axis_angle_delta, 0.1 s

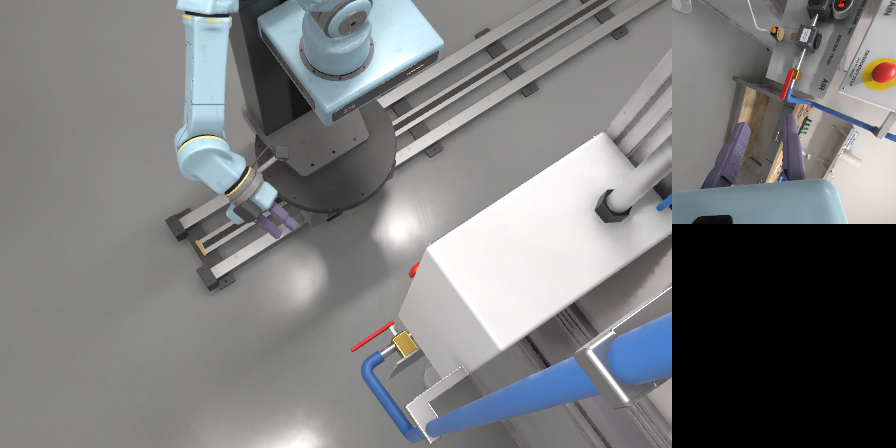R 427 -341 1105, 79 33 -52, 32 52 80, 39. Camera 798 -488 2297, -26 17 -95, 55 84 0

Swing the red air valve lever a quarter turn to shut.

position: 3.3 0.2 -2.3; rotation: 0.54 -0.59 -0.60 9.2
